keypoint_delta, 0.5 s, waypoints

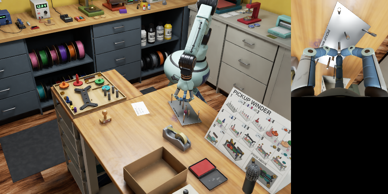R 229 952 1371, 0 100 0, 97 0 26, 10, tips 0 -14 131, 11 6 132, -11 5 132. Base. Camera 1824, 0 56 83, 100 -1 0

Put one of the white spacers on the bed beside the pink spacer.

R499506500504500502496501499t500501500i498498498m502500499
